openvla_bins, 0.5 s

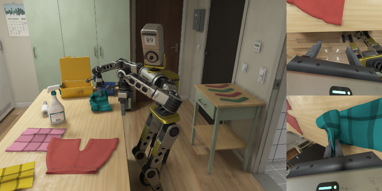R -344 -3 1731, 18 96 -21, -27 25 93, 8. L -101 79 1205, -1 93 38, 12 -37 92, 80. Base. Camera 746, 1 -93 -37

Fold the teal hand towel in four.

123 145 153 110 130 123 14 128 128 128 128 128 128 185 128 128 128
